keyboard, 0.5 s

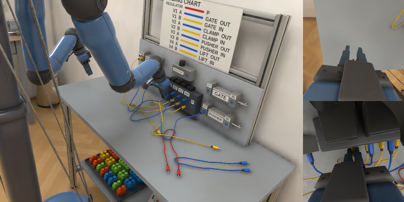R 122 631 1231, 32 91 26, 64 0 -77, 12. L -308 573 1354, 30 94 17, 48 0 -88, 25. Base. Camera 702, 4 48 88, 100 -8 0

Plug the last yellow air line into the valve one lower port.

R> d1 r1 x12
